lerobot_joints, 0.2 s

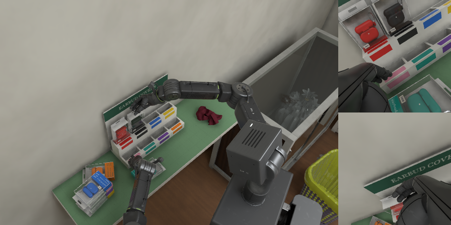R joints 78 60 -70 100 71 -54 114, 627 -219 1193, 34 80 -49, 68 -57 -46, 56, tips 13 5 105, 18 74 105, 3 73 105, -11 74 102, -23 77 91. L joints 57 7 -81 77 34 -54 62, 535 -129 931, -8 -23 -97, -94 34 0, 81, tips 13 19 98, 17 -97 101, 3 -98 100, -11 -99 97, -24 -96 79. Torso joints 835. Base. Camera 93 479 2207, 30 -57 -76, -87 -49 3
{"right_j1.pos": 77.6, "right_j2.pos": 59.6, "right_j3.pos": -69.5, "right_j4.pos": 99.8, "right_j5.pos": 71.2, "right_j6.pos": -54.4, "right_j7.pos": 114.2, "right_grip.pos": 69, "right_thumb_x.pos": 12.6, "right_thumb_y.pos": 5.0, "right_thumb_z.pos": 104.7, "right_index_x.pos": 17.6, "right_index_y.pos": 73.6, "right_index_z.pos": 105.4, "right_middle_x.pos": 3.3, "right_middle_y.pos": 73.3, "right_middle_z.pos": 105.4, "right_ring_x.pos": -10.6, "right_ring_y.pos": 73.7, "right_ring_z.pos": 102.2, "right_little_x.pos": -23.3, "right_little_y.pos": 77.0, "right_little_z.pos": 90.9, "left_j1.pos": 57.4, "left_j2.pos": 7.1, "left_j3.pos": -81.3, "left_j4.pos": 77.5, "left_j5.pos": 33.9, "left_j6.pos": -53.9, "left_j7.pos": 61.8, "left_grip.pos": 100, "left_thumb_x.pos": 12.7, "left_thumb_y.pos": 19.4, "left_thumb_z.pos": 98.4, "left_index_x.pos": 17.2, "left_index_y.pos": -96.8, "left_index_z.pos": 100.7, "left_middle_x.pos": 3.0, "left_middle_y.pos": -98.4, "left_middle_z.pos": 100.1, "left_ring_x.pos": -10.8, "left_ring_y.pos": -99.3, "left_ring_z.pos": 96.8, "left_little_x.pos": -23.5, "left_little_y.pos": -96.4, "left_little_z.pos": 79.3, "t1.pos": 835.1, "forward.pos": 0.0, "left.pos": 0.0, "turn_left.pos": 0.0}

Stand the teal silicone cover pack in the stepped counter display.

{"right_j1.pos": 77.8, "right_j2.pos": 59.7, "right_j3.pos": -69.5, "right_j4.pos": 99.9, "right_j5.pos": 72.1, "right_j6.pos": -54.2, "right_j7.pos": 115.0, "right_grip.pos": 70, "right_thumb_x.pos": 12.7, "right_thumb_y.pos": 4.8, "right_thumb_z.pos": 104.7, "right_index_x.pos": 17.2, "right_index_y.pos": 72.9, "right_index_z.pos": 105.3, "right_middle_x.pos": 3.3, "right_middle_y.pos": 73.5, "right_middle_z.pos": 105.4, "right_ring_x.pos": -10.5, "right_ring_y.pos": 74.6, "right_ring_z.pos": 102.2, "right_little_x.pos": -23.3, "right_little_y.pos": 75.6, "right_little_z.pos": 91.6, "left_j1.pos": 57.5, "left_j2.pos": 7.1, "left_j3.pos": -81.3, "left_j4.pos": 77.5, "left_j5.pos": 33.9, "left_j6.pos": -54.0, "left_j7.pos": 61.8, "left_grip.pos": 100, "left_thumb_x.pos": 12.5, "left_thumb_y.pos": 19.1, "left_thumb_z.pos": 97.9, "left_index_x.pos": 17.6, "left_index_y.pos": -100.4, "left_index_z.pos": 98.5, "left_middle_x.pos": 3.0, "left_middle_y.pos": -98.3, "left_middle_z.pos": 100.2, "left_ring_x.pos": -10.9, "left_ring_y.pos": -99.3, "left_ring_z.pos": 96.9, "left_little_x.pos": -23.7, "left_little_y.pos": -96.6, "left_little_z.pos": 79.2, "t1.pos": 834.0, "forward.pos": 0.0, "left.pos": 0.0, "turn_left.pos": 0.0}
